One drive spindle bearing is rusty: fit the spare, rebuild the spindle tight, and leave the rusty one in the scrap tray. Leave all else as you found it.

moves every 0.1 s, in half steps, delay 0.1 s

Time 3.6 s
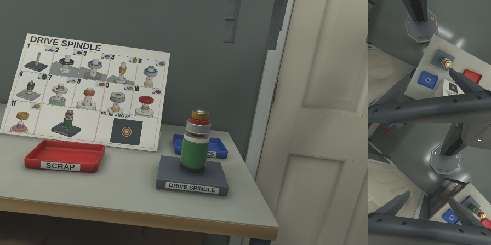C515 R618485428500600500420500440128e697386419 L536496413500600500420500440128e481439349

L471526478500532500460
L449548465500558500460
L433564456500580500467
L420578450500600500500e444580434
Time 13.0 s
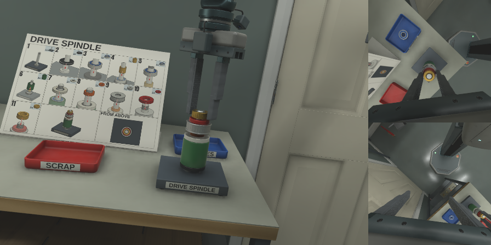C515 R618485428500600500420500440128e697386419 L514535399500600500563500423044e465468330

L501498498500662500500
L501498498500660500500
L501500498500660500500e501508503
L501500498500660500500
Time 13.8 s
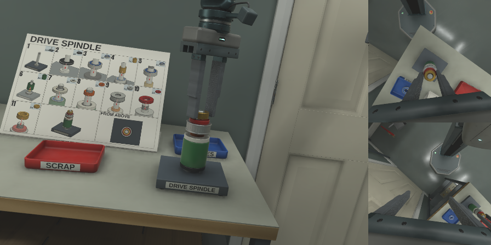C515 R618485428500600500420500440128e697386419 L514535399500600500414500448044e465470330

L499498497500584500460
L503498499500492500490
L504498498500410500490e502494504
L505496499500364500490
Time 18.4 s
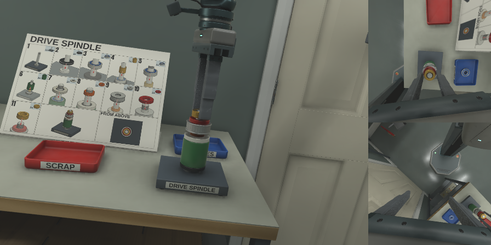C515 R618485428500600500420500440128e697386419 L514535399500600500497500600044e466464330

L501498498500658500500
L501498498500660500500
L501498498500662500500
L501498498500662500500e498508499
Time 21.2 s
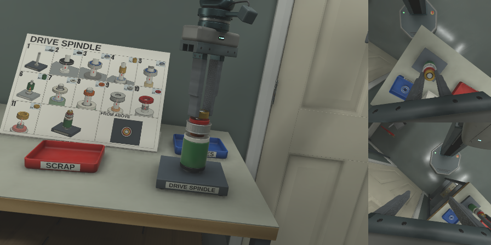C515 R618485428500600500420500440128e697386419 L513535399500600500446500416034e465469330

L504498498500336500500
L504498498500336500500e502490504
L504498498500336500500
L504498498500336500500
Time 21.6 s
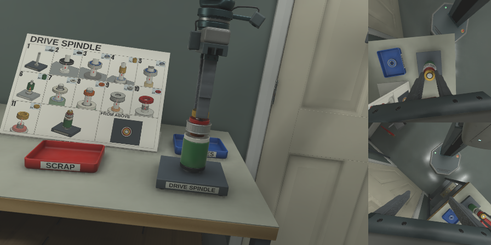C515 R618485428500600500420500440128e697386419 L513535399500600500529500404034e465468330

L504498498500336500500
L503498499500336500500e502492504
L503498499500338500500
L503498499499338502500
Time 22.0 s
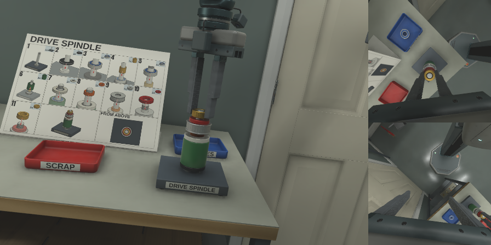C515 R618485428500600500420500440128e697386419 L513535399500600500591500459034e465467329

L503498499500338500500
L503498499500338500500e502490504
L503498499500338500500
L503498499500338500500
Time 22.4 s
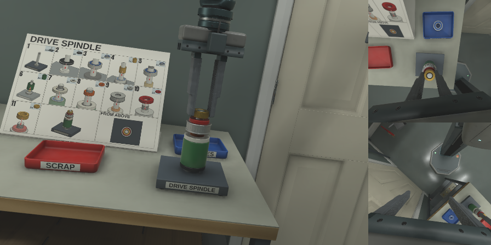C515 R618485428500600500420500440128e697386419 L513535399500600500591500542034e465466329

L503498499500338500500e502490504
L503498499500340500500
L504498498500340500500
L504498498500340500500e502490504
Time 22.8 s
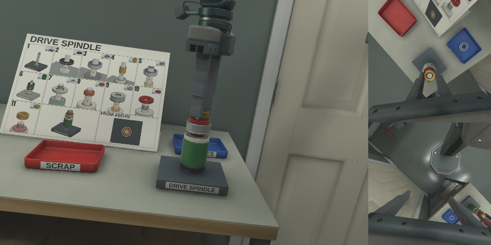C515 R618485428500600500420500440128e697386419 L513535399500600500527500596034e466464329

L504498498500338500500
L504498498500360500500
L504498498500404500500
hold
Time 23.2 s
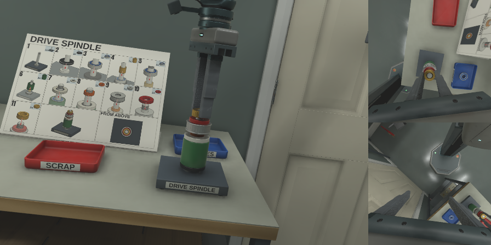C515 R618485428500600500420500440128e697386419 L513534399500600500454500589034e466463329

hold
hold
hold
hold
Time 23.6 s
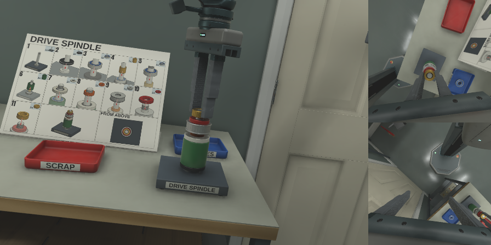C515 R618485428500600500420500440128e697386419 L513534399500600500446500584034e466463330

L504498498500548500514
L504498498500596500510e501504503
L504498498500636500500
L504498498500654500500
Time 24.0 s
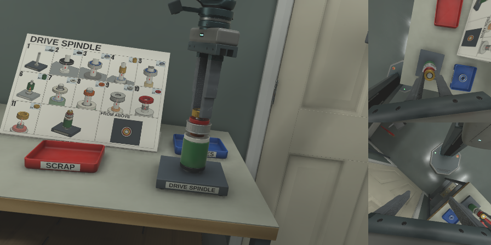C515 R618485428500600500420500440128e697386419 L513535399500600500479500598034e466463329

L504498498498660499500
L503498499498664499500e499508502
L500498500500662500500
L498498499500662500500
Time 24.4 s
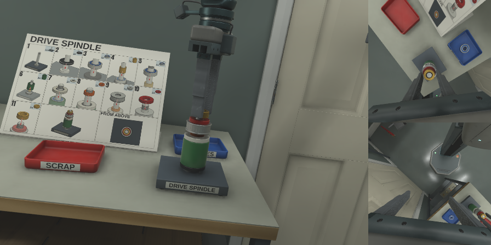C515 R618485428500600500420500440128e697386419 L514534400500600500560500580044e466465330

L499498497500660500500
L501498498500662500500e501506503
L501498498501662498500
L501498498501662498500
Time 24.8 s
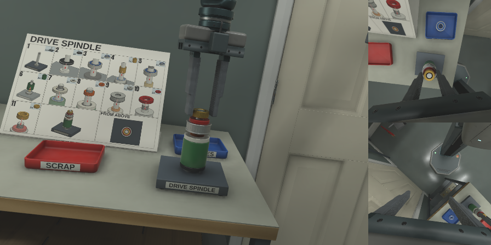C515 R618485428500600500420500440128e697386419 L514534400500600500600500507044e466466330

L501498498500660500500
L499500497500660500500
L499500497500660500500e498508499
L501500498500662500500
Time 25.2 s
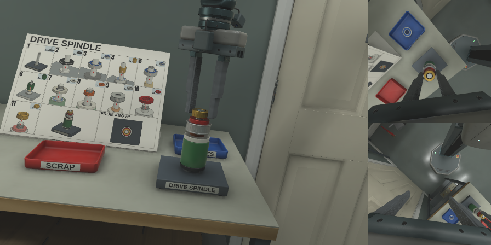C515 R618485428500600500420500440128e697386419 L514535399500600500571500430044e465468330

L501498498500662500500
L501498498500662500500
L501498498500660500500e501506503
L501498498500660500500
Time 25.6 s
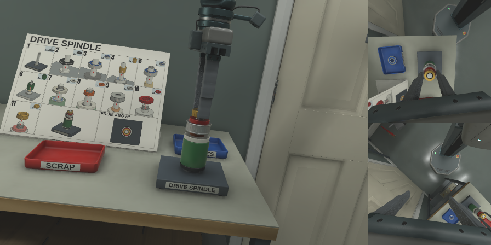C515 R618485428500600500420500440128e697386419 L513535399500600500493500400044e465469330

L501498498500660500500
L501498498500660500500
L501498498500662500500e501508503
L501498498500662500500
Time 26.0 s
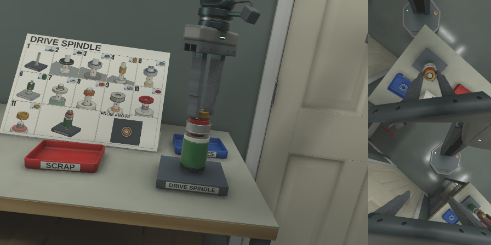C515 R618485428500600500420500440128e697386419 L513534400500600500421500439044e465470330

L502500497500656500460
L502500497500584500460e500500500
L501498498500490500460
L501498498500410500490
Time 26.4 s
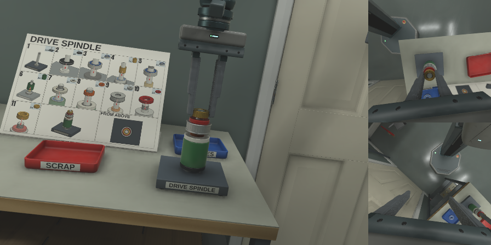C515 R618485428500600500420500440128e697386419 L513534399500600500401500490035e465470330

L504498498500364500490
L504498498500348500490
L504498498500342500500e500492500
L501498498500340500500
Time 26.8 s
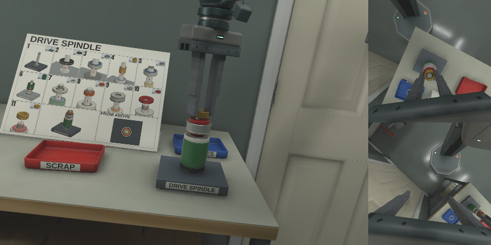C515 R618485428500600500420500440128e697387418 L513534399500600500433500425035e465470330

L501498498500338500500
L503498499500338500500
L503498499500338500500e503492507
L503498499500340500500
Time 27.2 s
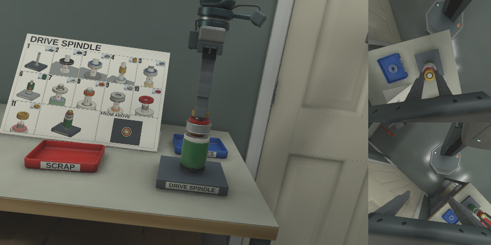C515 R618485428500600500420500440128e697387418 L513534399500600500513500401035e465469329

L503498499500340500500
L503498499500340500500e500490500
L503498499500338500500
L503498499500338500500
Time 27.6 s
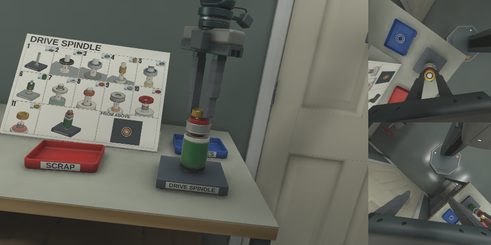C515 R618485428500600500420500440128e697386419 L513534399500600500583500444035e465467330

L503498499500338500500
L503498499500338500500e500490500
L503498499500338500500
L503498499500338500500
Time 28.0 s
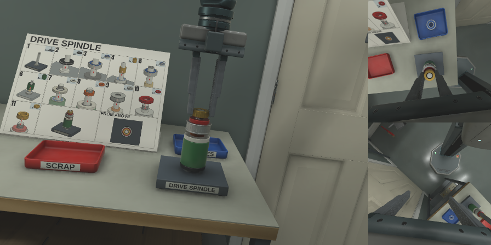C515 R618485428500600500420500440128e697386419 L513534399500600500596500527035e466465330

L503498499500340500500
L503498499500340500500e502492504
L503498499500340500500
L503498499500338500500
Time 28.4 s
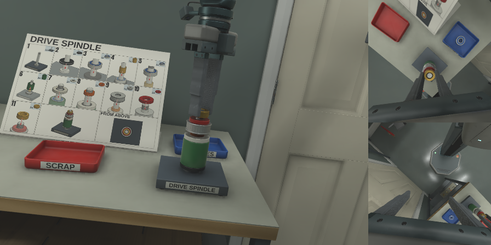C515 R618485428500600500420500440128e697386419 L513534399500600500544500590035e466464330

L503498499500338500500
L503498499500338500500e502488501
L503498499500368500500
L503498499500414500500
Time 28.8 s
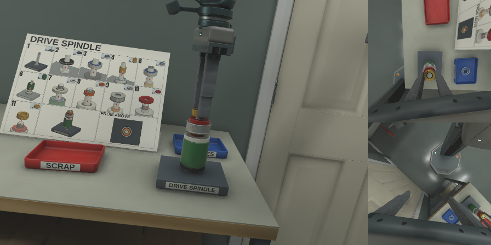C515 R618485428500600500420500440128e697386419 L513534399500600500462500593035e466463329

hold
hold
hold
hold
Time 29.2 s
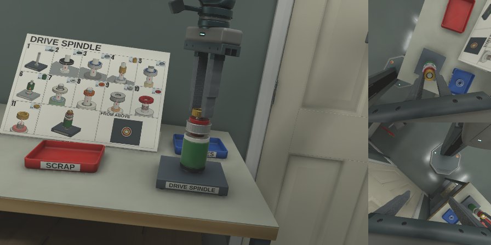C515 R618485428500600500420500440128e697386419 L513534399500600500446500584035e466462329

L503498499500508500514
L503498499500548500510
L503498499500596500500
L501500498500632500500
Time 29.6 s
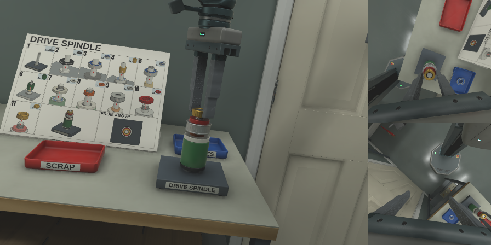C515 R618485428500600500420500440128e697386419 L514534400500600500462501593045e466463330

L501500498500650500500e499510502
L502500497500658500500
L499498497502660501500
L501498498500662500500
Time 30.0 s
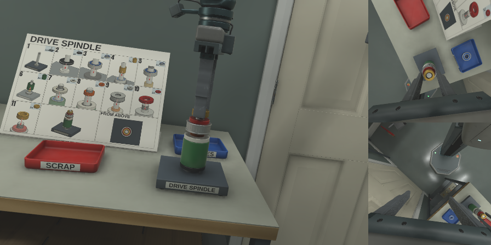C515 R618485428500600500420500440128e697386419 L514534400500600499541501591045e466464330

L499498497500660500500e498508499
L501498498500660500500
L501498498501660498500
L501498498501662498500
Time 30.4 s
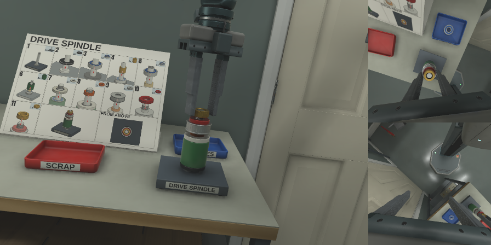C515 R618485428500600500420500440128e697386419 L514534400500600500596500529045e466466330

L499498497500662500500e498510499
L499500497500662500500
L501498498500660500500
L502498497500660500500e500504500
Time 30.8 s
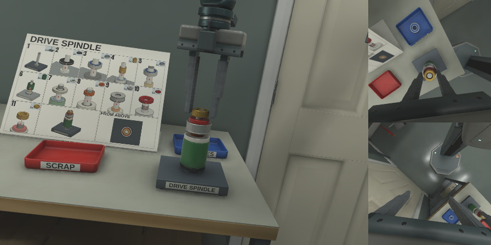C515 R618485428500600500420500440128e697386419 L513534399500600500584500446045e465467330

L502498497500660500500
L502498497500662500500
L501498498500662500500
L501498498500662500500e501506503
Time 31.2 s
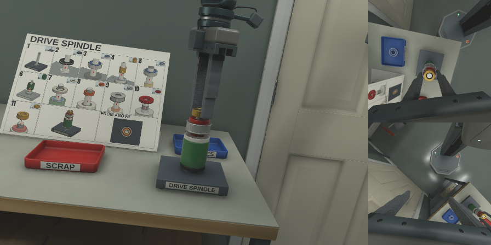C515 R618485428500600500420500440128e697387418 L514534399500600500515500401045e465468330

L498500499500660500500
L498498499500660500500
L501498498498660499500
L501498498500662500500e501506503
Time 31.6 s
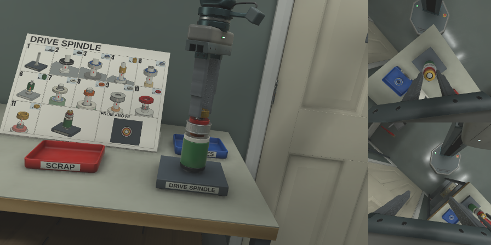C515 R618485428500600500420500440128e697386419 L513534399500600500435500424045e465469329

L501498498500662500500
L501498498500656500460
L501498498500584500460
L501496498499490502490
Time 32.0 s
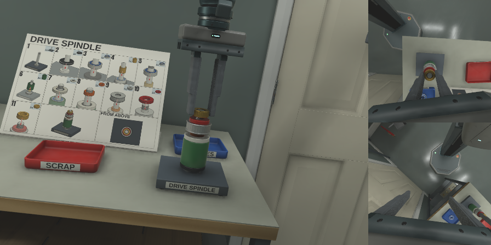C515 R618485428500600500420500440128e697386419 L513534399500600500400500492035e465470330

L501496498500408500490e502490504
L501496498500364500490
L501496498500348500500
L501496498500342500500
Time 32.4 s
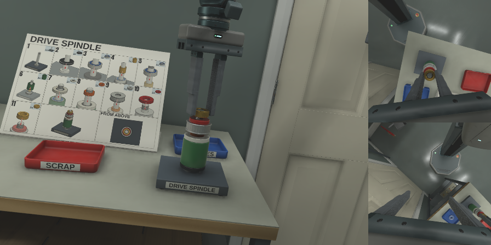C515 R618485428500600500420500440128e697386419 L513534399500600500420500441035e465469330

L502494497499340502500
L502494497499340502500e500490500
L502494497499340502500
L502494497499338502500
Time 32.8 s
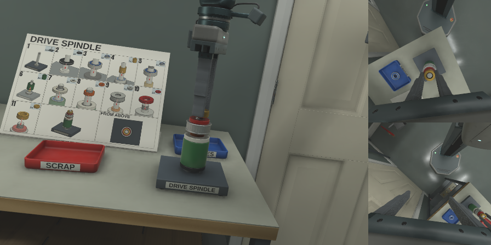C515 R618485428500600500420500440128e697387418 L513534399500600500491500400035e465468329

L502494497500338500500
L504494498500338500500e502486504
L504494498500338500500
L503494499500340500500
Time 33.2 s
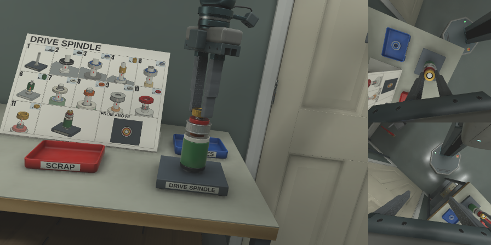C515 R618485428500600500420500440128e697386418 L513534399500600500570500428035e465467329

L503494499500340500500
L503494499500340500500
L503494499500338500500e502490504
L503492499500338500500
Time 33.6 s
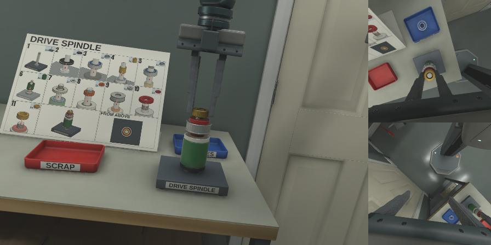C515 R618485428500600500420500440128e697386419 L513534399500600500600500505035e465466329

L503492499500338500500
L503492499500338500500e502486501
L503492499500338500500e502486501
L503492499499340502500e502484504
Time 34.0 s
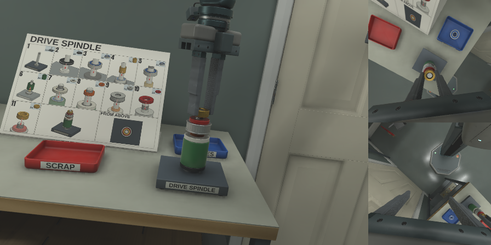C515 R618485428500600500420500440128e697386419 L513534399500600500561500579035e466464329

L501490498499340502500e502486504
L501490498499340502500e502482501
L503490499500338500500
L503490499500368500500
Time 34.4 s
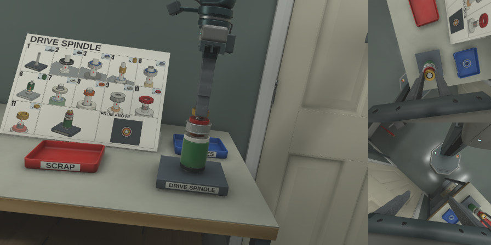C515 R618485428500600500420500440128e697386419 L513534399500600500481500598035e466462329

L503490499500414500500
hold
hold
hold
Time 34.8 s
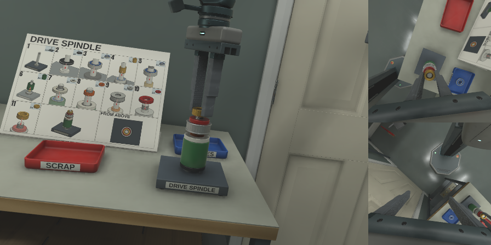C515 R618485428500600500420500440128e697386419 L513533400500600500447500585035e466461329

hold
L502498497500504500500
L502482497500530500500
L501466498500560500500
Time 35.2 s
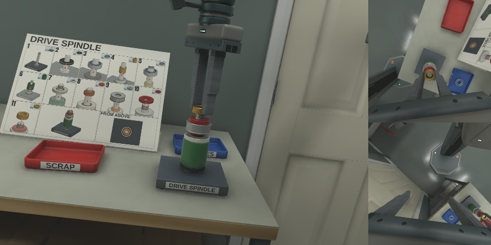C515 R618485428500600500420500440128e697386419 L513532400500600500449500586035e466461329

L503454507500586500500
L503452514500598500500
L506460525500604500500e511486525
L507470532500606500500
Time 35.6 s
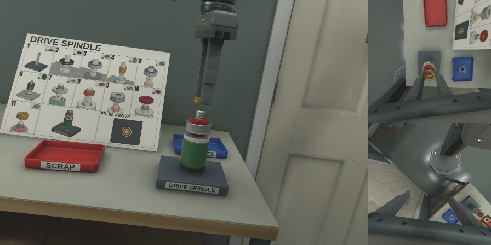C515 R618485428500600500420500440128e697386419 L514526401500600500494500600034e467459331

L508482542500608500500
L511490548502608501500
L511500551502608501500
L511508551502608501500
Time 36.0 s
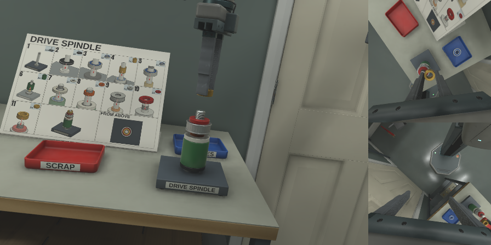C515 R618485428500600500420500440128e697386419 L515524408500600500549500587034e469459337

L511520548500608500500
L508530545500608500500
L508540542500608500500e516530540
L508552537503604499500e515532534
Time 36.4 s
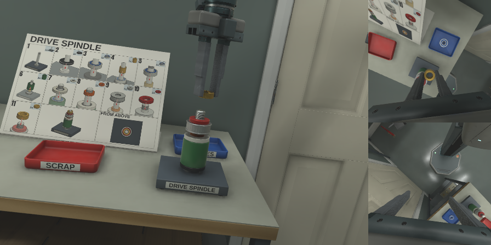C515 R618485428500600500420500440128e697386419 L517529417500600499592501540034e472463344

L509568536503586499500e515542534
L509586531503560499500
L507610527500534500500
L506630522
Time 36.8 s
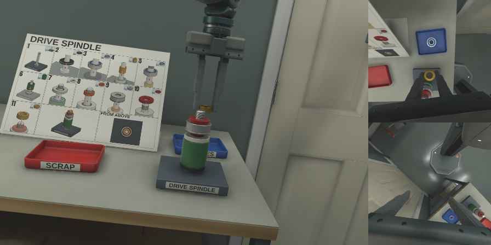C515 R618485428500600500420500440128e697386419 L518540421500600500600500509035e474470349

L503648518502506501500
L504652512
L501634505
L501608503
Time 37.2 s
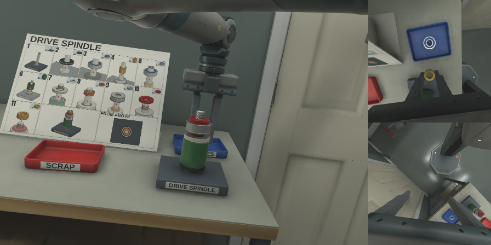C515 R618485428500600500420500440128e697386419 L518563424500600499600500506035e476484352

L500572500
L501544498
L501522498
L501510498500502500517
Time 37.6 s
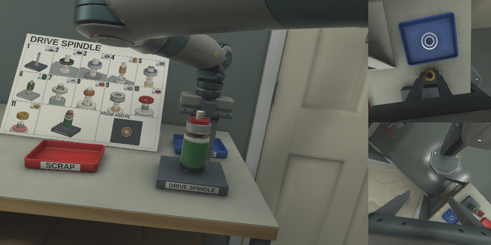C515 R618485428500600500420500440128e697386419 L518572424500600500600500507035e477489352

hold
hold
L501502498
hold
hold
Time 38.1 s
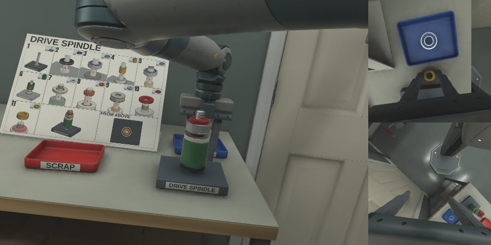C515 R618485428500600500420500440128e697386419 L518573424500600500600500505051e477490352

L501474498
L501444498
L501402498e493442500
L503372495e490424497
L503354488e490412494
